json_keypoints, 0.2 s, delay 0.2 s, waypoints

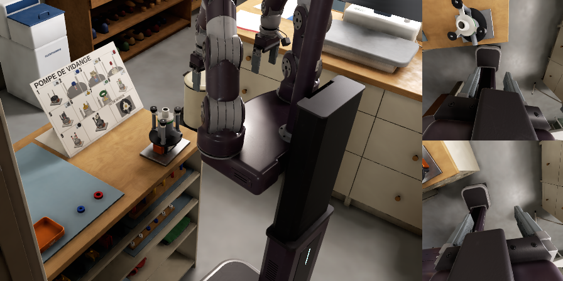R 277 -307 310, 0 0 -100, 0 -100 0, 94. L 351 -60 295, 0 0 -100, -11 -99 0, 54. Base. Camera -576 998 1159, 50 -61 -62, -74 -67 6
{"right": {"points": [277.5, -307.2, 430.1, 277.4, -250.0, 310.2, 277.4, -364.0, 310.0]}, "left": {"points": [351.4, -60.0, 415.0, 346.7, -96.4, 294.9, 355.2, -22.9, 295.1]}, "base": [0.0, 0.0, 0.000]}

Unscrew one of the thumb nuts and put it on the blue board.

{"right": {"points": [278.1, -307.8, 429.7, 278.0, -250.7, 309.8, 278.0, -364.7, 309.7]}, "left": {"points": [367.5, -50.8, 398.5, 355.5, -77.3, 278.5, 379.5, -24.4, 278.5]}, "base": [0.2, -0.6, 0.000]}
